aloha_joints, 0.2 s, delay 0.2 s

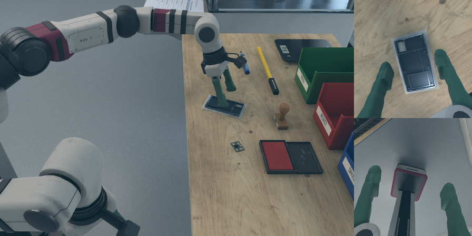R joints 89 -7 30 -164 111 -149, 522 75 107, 0 0 -100, 0 -100 0, 100. L joints -1 88 52 -84 68 -19, 372 651 51, 35 13 -93, 36 -93 0, 71. Torso joints 666. Camera 826 -42 667, -52 54 -66, 72 70 1
[-0.013, 1.542, 0.906, -1.465, 1.179, -0.328, 0.71, 1.547, -0.126, 0.531, -2.859, 1.938, -2.596, 1.00, 0.666]

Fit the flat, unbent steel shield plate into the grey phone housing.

[0.176, 1.444, 0.937, -1.571, 1.237, -0.477, 0.31, 1.550, -0.126, 0.522, -2.859, 1.934, -2.597, 1.00, 0.666]
